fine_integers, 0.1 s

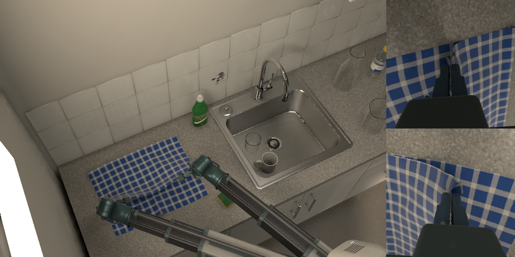R 411 595 985, 27 30 -92, -63 -67 -40, 2. L 140 882 990, 32 32 -89, 63 63 46, 2. Camera -387 295 2710, 50 18 -85, 33 -95 -1
41054,59513,98452,-25549,10090,-2080,230,14048,88244,99025,11070,26689,6472,246

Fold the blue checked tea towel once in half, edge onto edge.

39457,57959,97545,-26388,10780,-1611,207,12070,86145,97630,11423,27533,4630,261
